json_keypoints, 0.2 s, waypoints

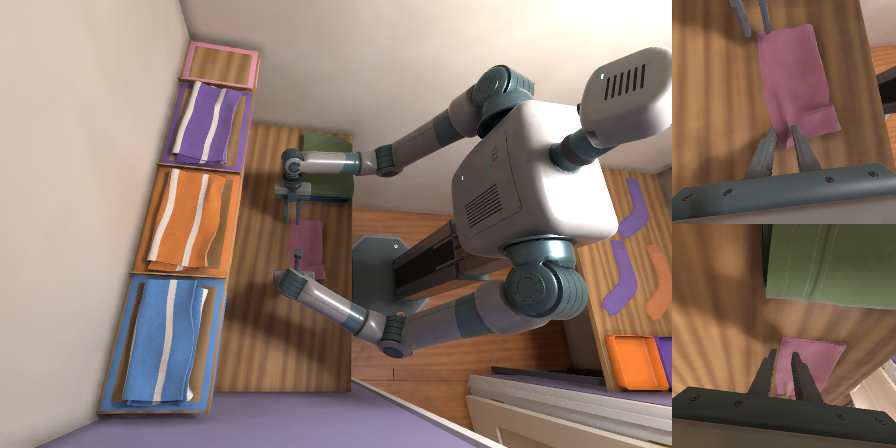R 552 -101 37, -6 49 -87, -100 -1 7, 28. L 529 105 35, -7 -29 -95, -100 0 7, 29. Base. Camera 584 338 1202, -16 -35 -92, -98 -1 17
{"right": {"points": [559.5, -159.4, 141.7, 575.7, -100.8, 35.5, 528.2, -101.1, 38.8]}, "left": {"points": [537.8, 140.3, 149.2, 504.6, 105.5, 36.5, 553.9, 105.4, 32.9]}, "base": [0.0, 0.0, 0.000]}

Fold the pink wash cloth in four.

{"right": {"points": [564.2, -160.0, 147.7, 580.7, -101.5, 41.6, 533.2, -101.7, 44.8]}, "left": {"points": [543.2, 140.4, 155.2, 509.1, 105.6, 42.7, 559.9, 105.5, 38.8]}, "base": [0.0, 0.1, -0.001]}
